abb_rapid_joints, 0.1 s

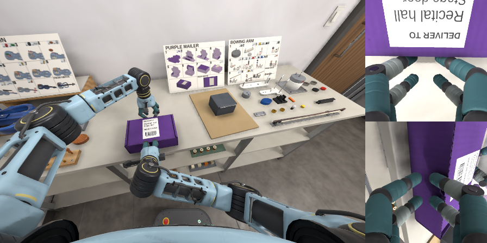R joints 22 -5 -75 106 -25 -94 59, 387 133 55, 75 15 -65, 63 14 76, 9, tips 19 -13 131, 19 12 131, -19 12 131, -19 -13 131. L joints 79 28 -81 67 79 -89 -40, 579 174 64, 0 0 -100, -21 98 0, 22, tips 18 19 131, 19 -19 131, -19 -19 131, -19 19 131. Torso joints 703. Base. Head 0 50. Camera 130 1 548, 64 0 -77, 0 -100 0
T_ROB_R: MoveAbsJ [22.1,-5.1,-75.0,106.0,-24.8,-94.0,59.2], vmax, fine, tool0;
T_ROB_R: g_MoveTo 9.1;
T_ROB_R: Set_thumb [18.8,-13.3,131.4];
T_ROB_R: Set_index [18.6,12.0,130.6];
T_ROB_R: Set_middle [-18.6,11.8,130.7];
T_ROB_R: Set_ring [-18.6,-13.1,131.2];
T_ROB_L: MoveAbsJ [78.6,27.9,-81.0,66.9,79.2,-89.2,-39.9], vmax, fine, tool0;
T_ROB_L: g_MoveTo 21.8;
T_ROB_L: Set_thumb [18.4,19.0,130.8];
T_ROB_L: Set_index [18.6,-19.0,131.2];
T_ROB_L: Set_middle [-18.6,-18.8,130.9];
T_ROB_L: Set_ring [-18.6,18.6,130.7];
Set_torso [702.5];
Set_base [0.0,0.0,0.0];
Set_head [-0.1,50.0];

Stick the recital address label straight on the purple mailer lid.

T_ROB_R: MoveAbsJ [22.3,-5.3,-74.5,105.3,-24.5,-93.5,59.1], vmax, fine, tool0;
T_ROB_R: g_MoveTo 11.7;
T_ROB_R: Set_thumb [18.8,-13.2,131.4];
T_ROB_R: Set_index [18.6,15.0,131.4];
T_ROB_R: Set_middle [-18.6,15.0,131.5];
T_ROB_R: Set_ring [-18.6,-13.5,131.3];
T_ROB_L: MoveAbsJ [78.6,27.9,-81.0,67.0,79.3,-89.2,-39.8], vmax, fine, tool0;
T_ROB_L: g_MoveTo 22.0;
T_ROB_L: Set_thumb [18.6,19.1,130.8];
T_ROB_L: Set_index [18.6,-19.5,130.9];
T_ROB_L: Set_middle [-18.6,-19.2,131.0];
T_ROB_L: Set_ring [-18.6,18.9,130.8];
